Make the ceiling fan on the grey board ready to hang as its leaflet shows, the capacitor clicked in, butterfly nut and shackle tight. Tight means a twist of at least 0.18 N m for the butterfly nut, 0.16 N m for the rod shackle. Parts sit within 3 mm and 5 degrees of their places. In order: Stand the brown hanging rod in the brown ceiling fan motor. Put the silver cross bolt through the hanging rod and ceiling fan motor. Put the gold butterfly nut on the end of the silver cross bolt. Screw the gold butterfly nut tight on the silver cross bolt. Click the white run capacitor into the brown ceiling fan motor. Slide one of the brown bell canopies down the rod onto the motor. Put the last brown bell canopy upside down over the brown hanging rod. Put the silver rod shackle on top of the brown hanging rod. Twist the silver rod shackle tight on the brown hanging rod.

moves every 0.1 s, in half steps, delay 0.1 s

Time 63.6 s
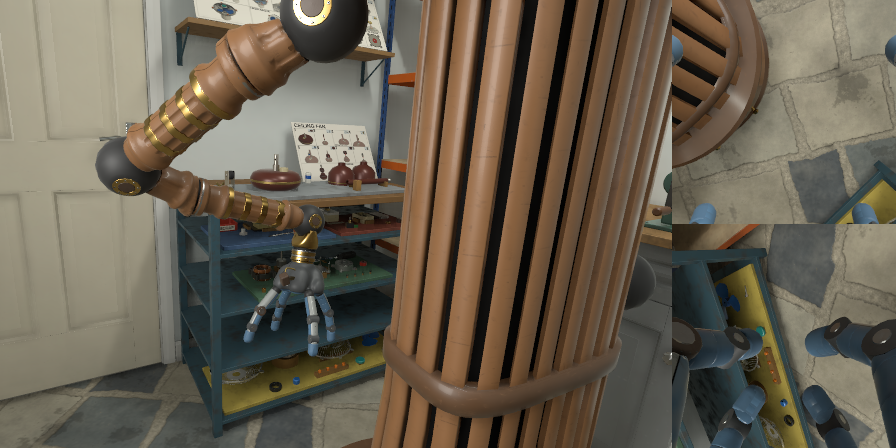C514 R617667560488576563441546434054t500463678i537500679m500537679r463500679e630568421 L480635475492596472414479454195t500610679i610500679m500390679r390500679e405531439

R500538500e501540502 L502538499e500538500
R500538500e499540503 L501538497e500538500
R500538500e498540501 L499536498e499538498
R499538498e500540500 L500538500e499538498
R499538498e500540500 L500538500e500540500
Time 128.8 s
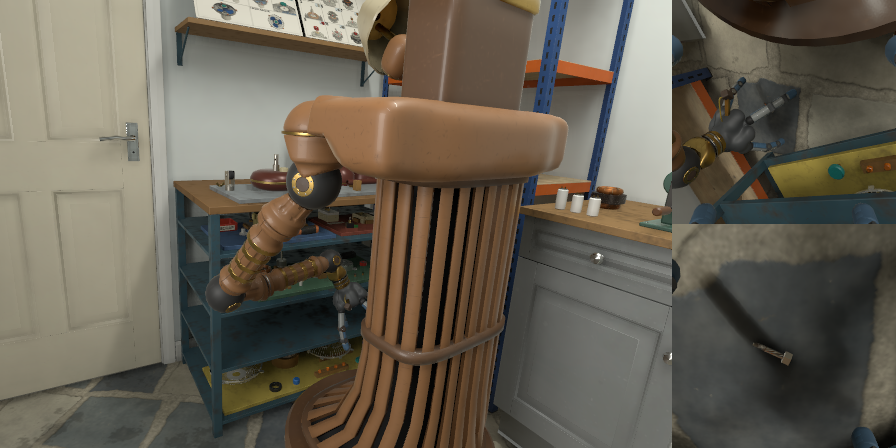C514 R604770634500600500439500579195t500388679i645500658m500609679r355500658e589651543 L535686592549587501438536430195t500610679i610500679m500390679r390500679e428627517

R500498500500506500500t500514500m500492500
R502498499500514500500t500513500m500488500
R503500501500522500500t500509500m500489500
R503500503500528500500t500506500m500489500
R503500503500530500500t500505500m500489500
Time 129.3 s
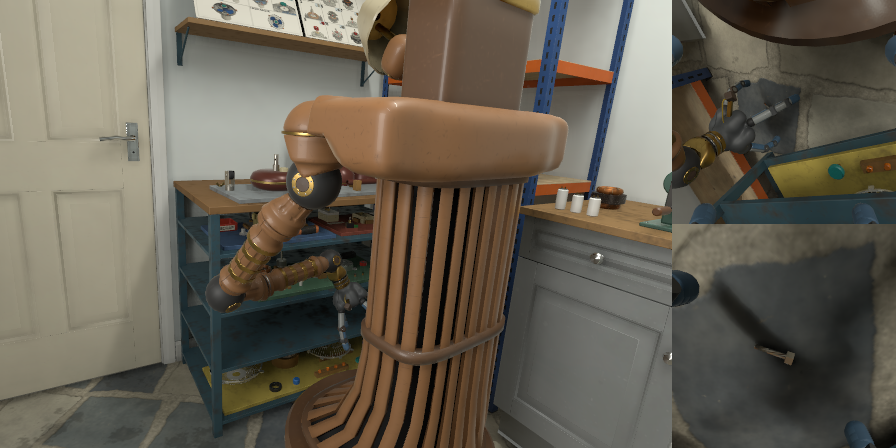C514 R604770634500600500450500586172t500405679i645500658m500596679r354500657e589651543 L535686592549587501438536430195t500610679i610500679m500390679r390500679e428627517

R503500503500528500500t500505500m500489500
R503500503500528500500t500506500m500489500
R503500503500530500500t500507500m500489500
R503498503500530500500t500508500m500489500
R501498504500528500500t500508500m500489500
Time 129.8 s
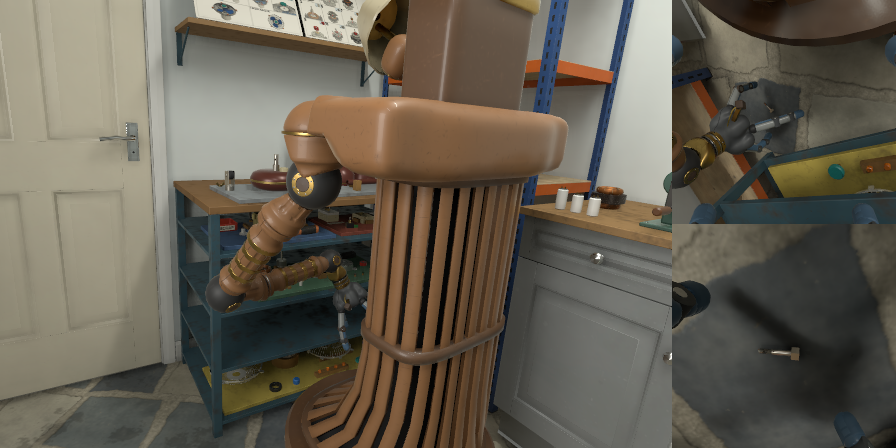C514 R605771635500600499477501597145t500414679i645500658m500579679r354500657e588652545 L535686592549587501438536430195t500610679i610500679m500390679r390500679e428627517

R501498502500528500500t500508500m500488500
R503500501500530500500t500508500m500488500
R504500501500530500500t500508500m500488500
R503500501500528500500t500508500m500488500
R503500501500528500500t500509500m500488500
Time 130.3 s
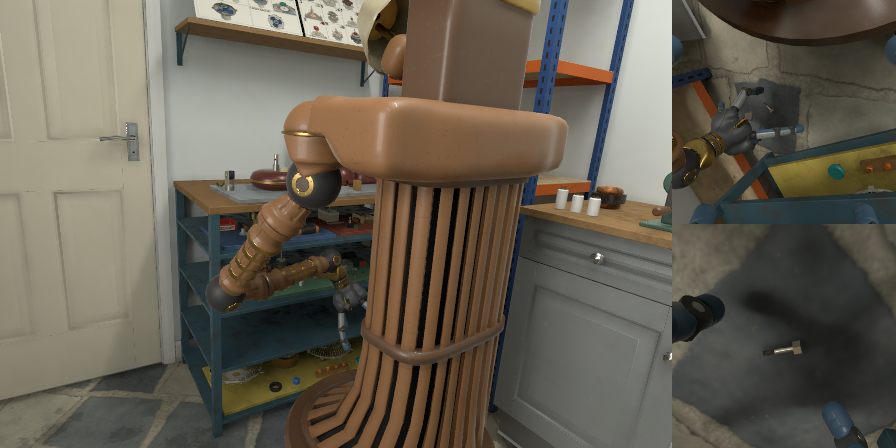C514 R605771636500600499505501600115t500427679i645500658m500562679r354500657e588652546 L535686592549587501438536430195t500610679i610500679m500390679r390500679e428627517

R503500503502530499500t500511500m500487500
R503500503502530499500t500512500m500487497
R503500503500528500500t500512500m500487492
R503498503500528500500t500513500m500488489
R503500503500528500500t500513498m500489487
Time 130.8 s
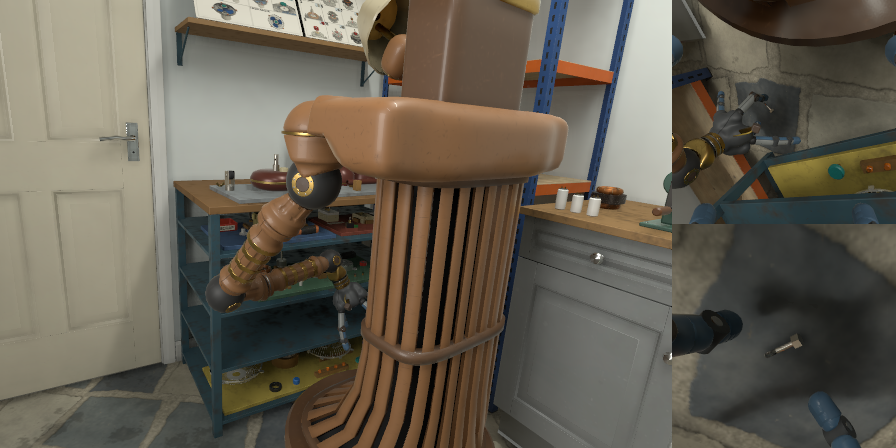C514 R606772636500600499533501594077t500445679i645500658m500542674r354500657e587652547 L535686592549587501438536430195t500610679i610500679m500390679r390500679e428627517

R501502502500524500500t500513492m500489491
R501506502500516500500t500512488m500489495
R501512502500508500500t500510488m500490499
R501516502500504500500t500512491m500494499
R500520500t500509496m500495500
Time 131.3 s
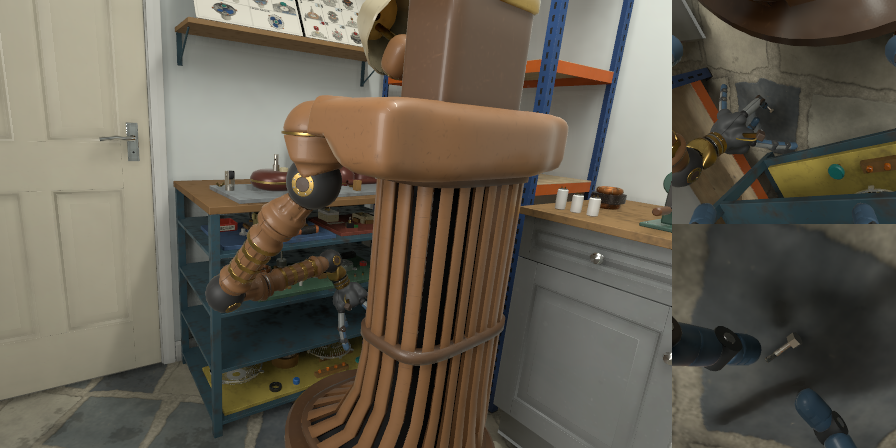C514 R606774637500600499548501588041t500465666i645500658m500525663r354500657e587652549 L535686592549587501438536430195t500610679i610500679m500390679r390500679e428627517

R501520497t500507498m500495500
R502510499502500499500t500504499
R500500500t500504500
Rt500504500
Rt500505500
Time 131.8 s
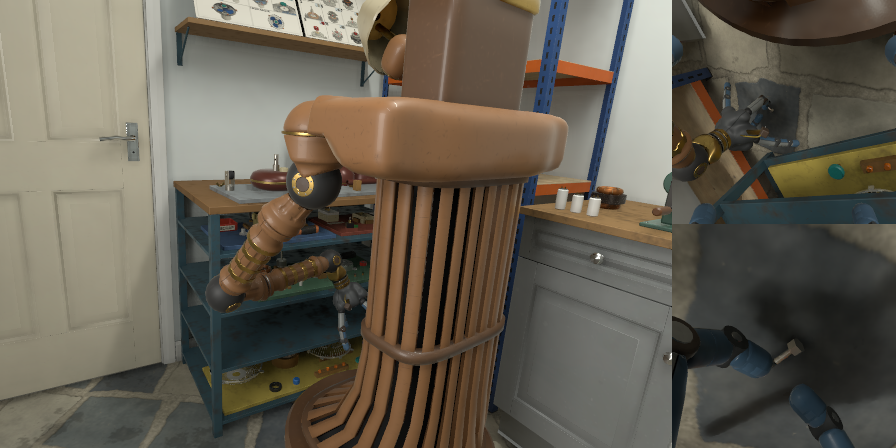C514 R607777637500600500549500587025t500475663i645500658m500520663r354500657e587652551 L535686592549587501438536430195t500610679i610500679m500390679r390500679e428627517

Rt500501499m500498499
Rt500502498i496500504m500495497r504500504
R500500500t500501500i501500500m500499500r501500500
R500506500500502500500t500503499i498500502m500498498r502500502
R498514501500504500500t500503499i495500504m500498498r506500505
